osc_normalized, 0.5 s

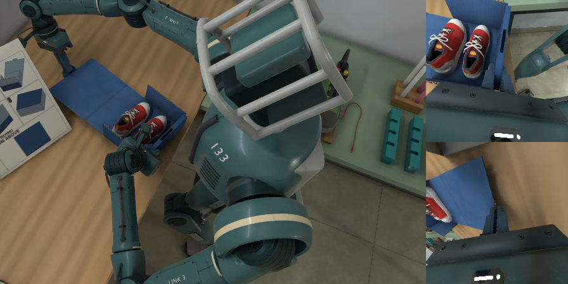R 505 -460 867, -29 24 -93, 70 -61 -38, 4. L 242 -155 854, -38 -61 -70, -74 65 -16, 13. Base. Camera 263 450 1838, -17 -53 -83, -99 10 13

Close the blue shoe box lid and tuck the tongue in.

[-0.047, 0.045, -0.003, -0.208, -0.253, -0.011, 1.00, 0.000, 0.000, 0.000, 0.000, 0.000, 0.000, 1.00, 0.000, 0.000, 0.000]
